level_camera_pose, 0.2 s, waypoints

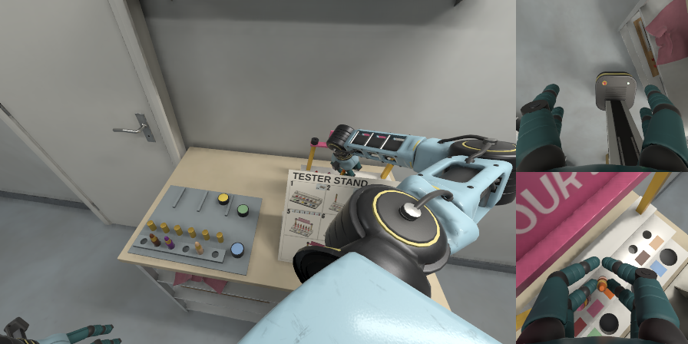R 340 545 567, 42 85 31, 59 1 -81, 1, tips 19 -10 130, 19 7 129, -19 14 131, -19 -13 131. L -351 547 13, 0 100 0, 64 0 77, 112, tips 19 66 131, 19 -66 131, -19 -66 131, -19 66 131. Base. Head -50 45. Camera 666, 0 70 71, 100 0 0
R585636392542585531559501419001t500500500i500500500m500500500r500500500 L412637253500600500564500577112t500500500i500500500m500500500r500500500 B500500500 E500500

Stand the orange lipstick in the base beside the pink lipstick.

R585639392543585531559500419001t500499500i500501500m500494498r500505498 B500500499 E496500
